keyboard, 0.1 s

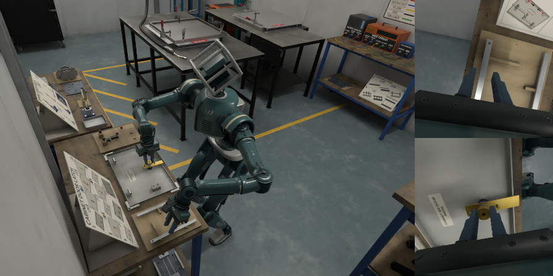R -251 1000 1055, 0 100 0, 84 0 55, 22. L -102 988 658, -35 91 -22, -54 0 84, 31. Base. Camera 1055, 3 62 79, 100 -5 0

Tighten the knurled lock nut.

R> x22
